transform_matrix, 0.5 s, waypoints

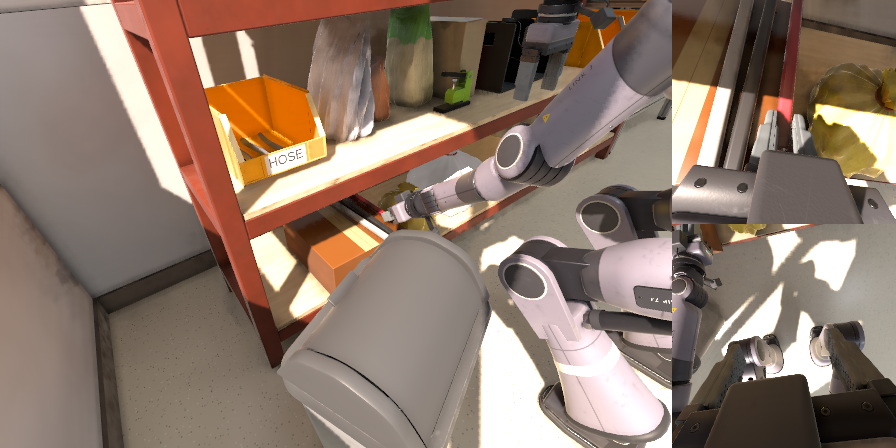R 341 2 500, 0 0 -100, 0 -100 0, 94. L 554 211 149, 76 -1 -64, -1 -100 1, 17. Camera -24 750 713, 68 -41 -60, -56 -82 -7
right matrix: 1.000 0.001 0.000 0.341 0.001 -1.000 0.001 0.002 0.000 -0.001 -1.000 0.500; gripper: 0.094
left matrix: 0.644 -0.010 0.765 0.554 -0.002 -1.000 -0.011 0.211 0.765 0.006 -0.644 0.149; gripper: 0.017

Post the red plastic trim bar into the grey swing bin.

right matrix: 1.000 0.000 0.000 0.341 0.000 -1.000 0.001 0.002 0.000 -0.001 -1.000 0.500
left matrix: 0.649 -0.019 0.761 0.542 -0.016 -1.000 -0.011 0.209 0.761 -0.005 -0.649 0.157; gripper: 0.000
